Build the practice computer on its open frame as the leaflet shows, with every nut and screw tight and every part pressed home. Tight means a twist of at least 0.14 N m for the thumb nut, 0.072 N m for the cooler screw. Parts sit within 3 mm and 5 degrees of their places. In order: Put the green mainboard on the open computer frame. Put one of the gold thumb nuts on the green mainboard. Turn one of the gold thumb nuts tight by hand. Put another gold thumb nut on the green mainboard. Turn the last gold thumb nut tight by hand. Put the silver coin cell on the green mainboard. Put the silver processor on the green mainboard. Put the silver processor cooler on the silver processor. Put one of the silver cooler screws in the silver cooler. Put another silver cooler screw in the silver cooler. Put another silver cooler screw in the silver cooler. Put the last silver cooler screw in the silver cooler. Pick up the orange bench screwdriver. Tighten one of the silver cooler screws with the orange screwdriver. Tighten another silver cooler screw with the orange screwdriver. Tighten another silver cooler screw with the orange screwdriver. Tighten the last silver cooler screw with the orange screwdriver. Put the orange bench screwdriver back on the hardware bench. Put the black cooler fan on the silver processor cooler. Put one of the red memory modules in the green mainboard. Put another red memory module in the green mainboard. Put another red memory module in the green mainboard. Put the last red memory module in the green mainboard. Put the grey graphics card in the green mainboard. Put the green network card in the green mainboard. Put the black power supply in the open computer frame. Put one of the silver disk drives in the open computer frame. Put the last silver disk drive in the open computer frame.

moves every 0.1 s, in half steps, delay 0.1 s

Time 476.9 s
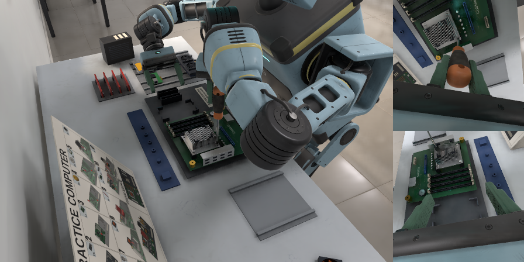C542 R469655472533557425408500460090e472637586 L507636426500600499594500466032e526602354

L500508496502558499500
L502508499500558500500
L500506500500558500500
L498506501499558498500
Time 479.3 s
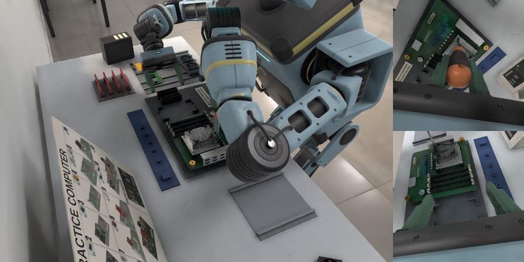C542 R469655472533557425408500460090e472637586 L507635425499600500435499424032e521616359

L500496500
hold
hold
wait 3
Le504492495
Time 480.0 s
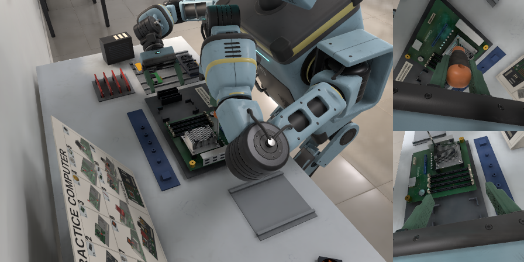C542 R469655472533557425408500460090e472637586 L507635426499600500434499424032e521615359

L500498500500494500500e506484491
L500498500500462500500e521450480
L501500502500428500500e535416472
L500500500500414500500e542400477
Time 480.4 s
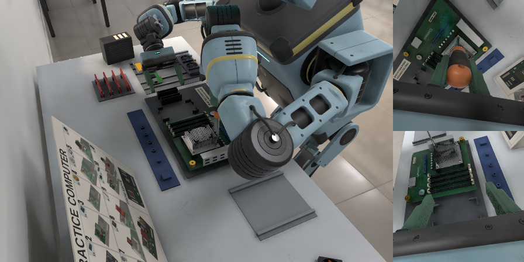C542 R469654472533557425408500460090e472636586 L507634426499600499451499413032e525604355

L497500499502412499500e536422486
L498496497503410501500
L500500500500410500500e514474496
L502500499500410500500
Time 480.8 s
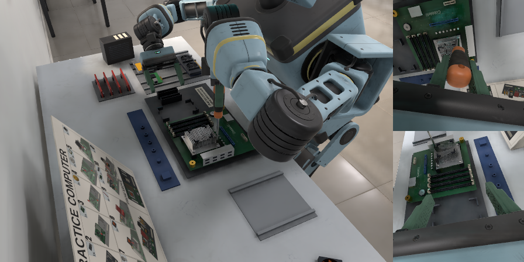C542 R469655472533557425408500460090e472637586 L507635425499600500516500401032e531592353

L500498500500412500500
L500498500500412500500e510472501
L500500500500410500500
L500500500500410500500
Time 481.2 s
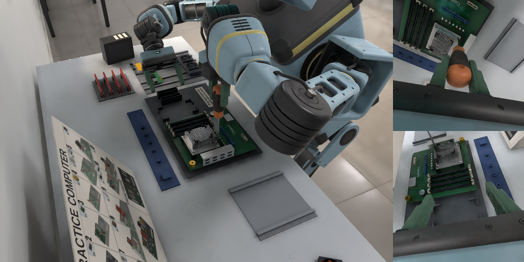C542 R469654472533557425408500460090e472636586 L507634425500600499575500434032e533587353

L501500502500410500500
L500498500500410500500
L500500500500412500500
L500500500500412500500
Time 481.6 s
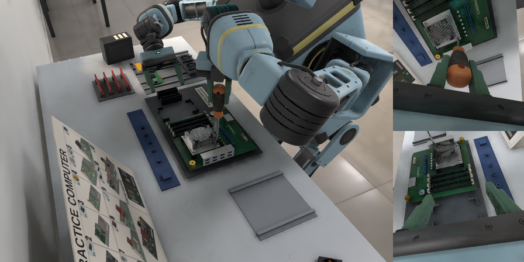C542 R469655472533557425408500460090e472636586 L507635426500600500600500496032e535584354

L501498502500410500500e512476504
L501498502500410500500
L500498500500412500500e514474503
L497498499502410499500
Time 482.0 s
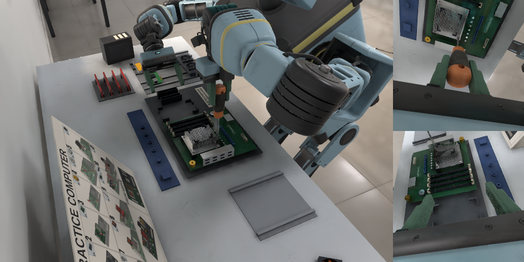C542 R469655472533557425408500460090e472637586 L507635426501600500580500560032e537578355

L498500497502410499500
L500500500500410500500e504496500
L500500500500410500500
L500500500500412500500e500502500
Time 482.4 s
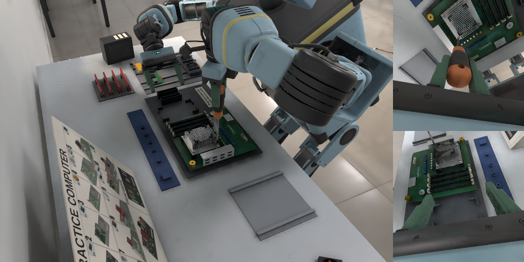C542 R469655472533557425408500460090e472637586 L507635426501600501524499597032e539576355

L500498500500410500500
L501500502500410500500e500498500
L500498500500410500500e499504498
L500500500500410500500
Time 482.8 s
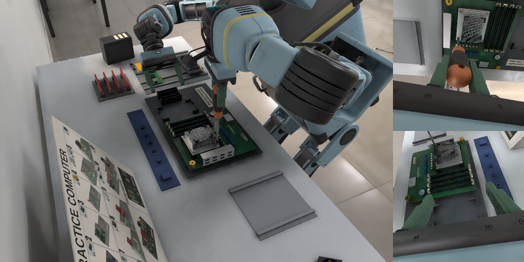C542 R469655472533557425408500460090e472637586 L507634426500600501458499591032e539576355

L500500500500418500500e503496501
L500500500500450500500
L500500500500482500500
hold
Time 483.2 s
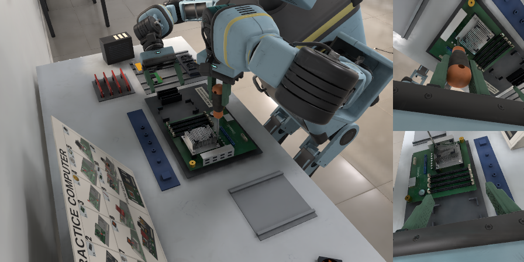C542 R469655472533557425408500460090e472637586 L507635426500600501420499561032e539575355

hold
L500500500500500500500
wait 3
L500502500
L500504500
L500504500
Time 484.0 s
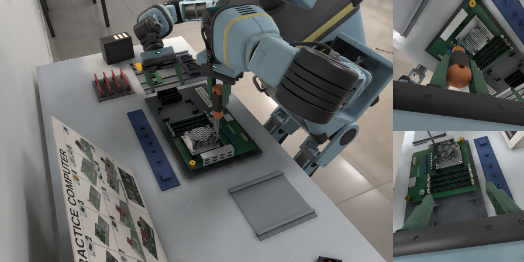C542 R469655472533557425408500460090e472637586 L507635426500600501420499560032e539576355

L500504500
L500504500
L500504500
L500506500
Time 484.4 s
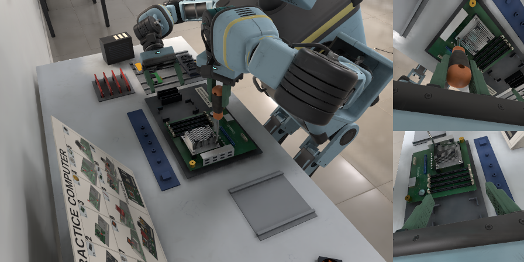C542 R469655472533557425408500460090e472637586 L507636426500600501420499560032e539576355

hold
hold
L500504500
hold
hold
L500506500
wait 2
L500508500500512500500
L500508500500536500500
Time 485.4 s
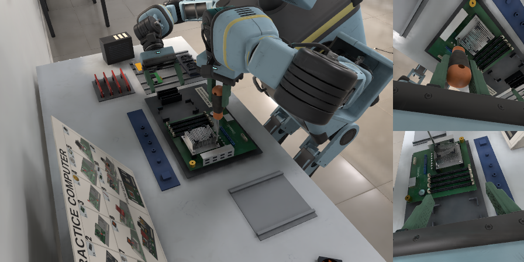C542 R469655472533557425408500460090e472637586 L507636426500600501422499563032e538576355

L500506500500552500500
L502506499500558500500
L502506499500558500500
L502506499500558500500
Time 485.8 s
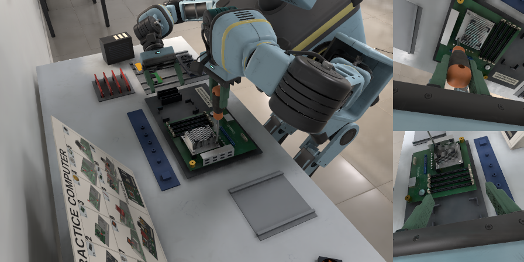C542 R469655472533557425408500460090e472637586 L507636426500600501454499589032e537580354

L502506499500558500500
L498506501499558498500
L498506501499558498500
L502506499500558500500
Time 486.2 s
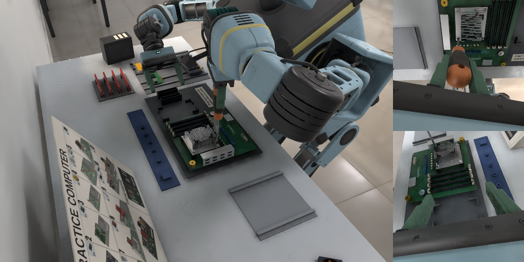C542 R469655472533557425408500460090e472637586 L507636426500600500496500600032e534584354

L502506499500558500500
L502508499500558500500
L498506501499558498500
L498506501499558498500
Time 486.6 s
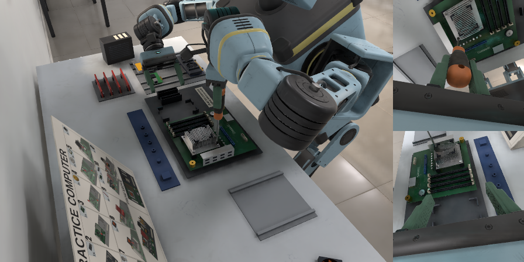C542 R469655472533557425408500460090e472637586 L507636426500600500538500593032e533588353

L500506496502558499500
L498506497502558499500
L500508500500558500500
L501506502498558501500
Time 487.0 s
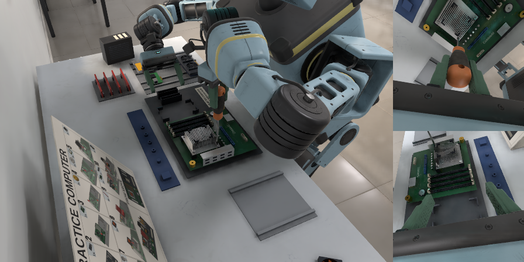C542 R469655472533557425408500460090e472637586 L507636426501600500573499568032e531592353

L500506500500558500500
L500506500500558500500
L500508500500558500500
L500506500500558500500
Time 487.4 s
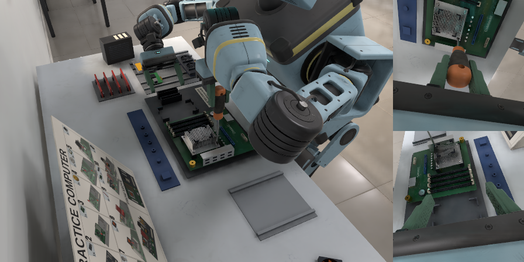C542 R469655472533557425408500460090e472637586 L507636426500600500595500531032e529596353

L500506500500558500500
L500506500500558500500
L500508500500558500500
L500506500500558500500
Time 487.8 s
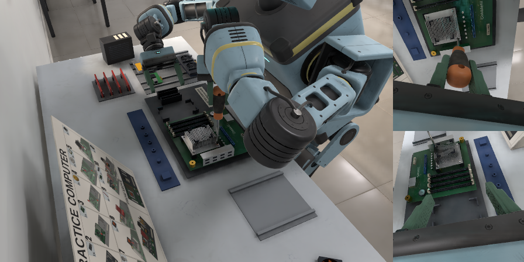C542 R469655472533557425408500460090e472637586 L507636426500600499599500488032e528600354

L500506500500558500500
L500506500500558500500
L500508500500558500500
L500508500500558500500
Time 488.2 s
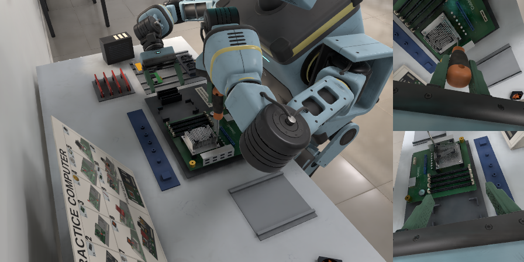C542 R469655472533557425408500460090e472637586 L507636426500600499585500447032e526603354

L500506500500558500500
L500506500500558500500
L500506500500558500500
L500506500500558500500
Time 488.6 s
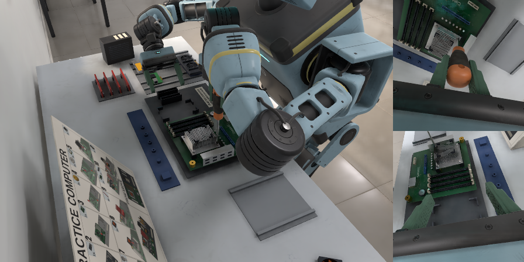C542 R469655472533557425408500460090e472637586 L507636426499600499550500414032e525607355

L500506500500560500500
L500508500500560500500
L500506500500558500500
L500506500500558500500
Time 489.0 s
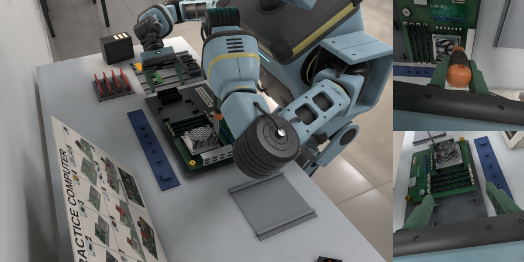C542 R469655472533557425408500460090e472637586 L507636426499600499514499401032e524610356

L500506500500558500500
L500508500500558500500
L498506501499558498500
L498506501499558498500
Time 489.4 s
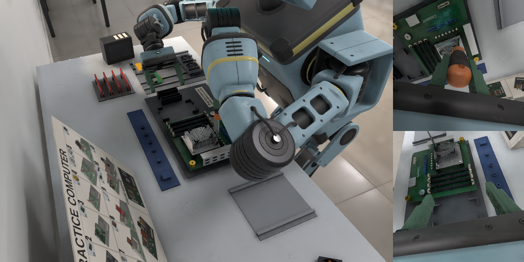C542 R469655472533557425408500460090e472637586 L507636426499600499471499404032e522613357

L502506499500558500500
L502506499500558500500
L502502499500542500500
L500496500
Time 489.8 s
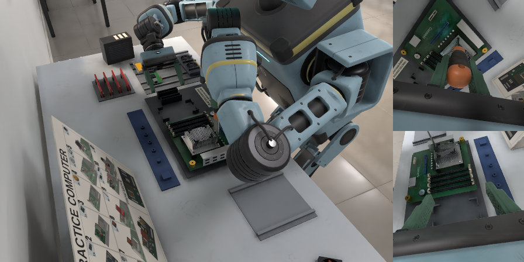C542 R469655472533557425408500460090e472637586 L507636426498600500437499422032e521616358

L498496501499498498500
L498496501499492498500
L500498500500494500500
L502498499
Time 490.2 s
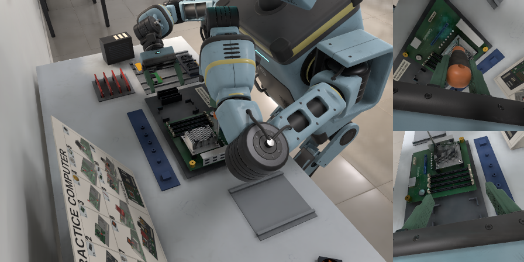C542 R469655472533557425408500460090e472637586 L507635426499600499439499421032e521616359

L500496500
L500494500
hold
L500498500
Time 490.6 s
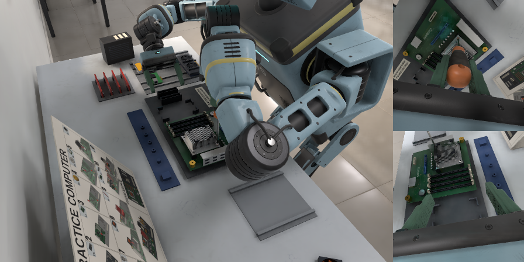C542 R469655472533557425408500460090e472637586 L507635426499600500440499420032e521615359

hold
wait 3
Le504492495
hold
L501500502500480500500e514466485
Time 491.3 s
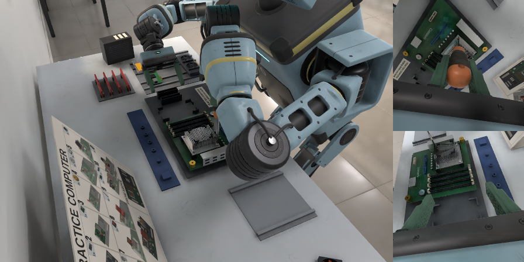C542 R469655472533557425408500460090e472637586 L507635426499600499440499420032e521614358

L501500502500444500500e529426475
Re500500500 L500498500500418500500e543404474
L501498497503410501500e539420483
L500498496503410501500
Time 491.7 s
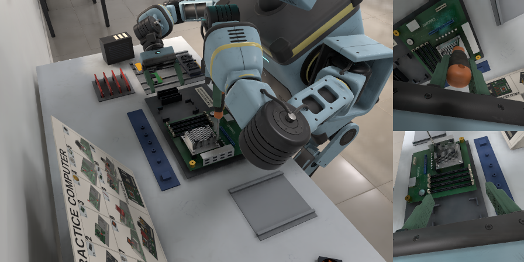C542 R469654472533557425408500460090e472637586 L507635426499600499489499401032e529597354

L500500500500412500500e512472497
L498500501499412498500
L501498502500412500500
L500498500500412500500e512474500
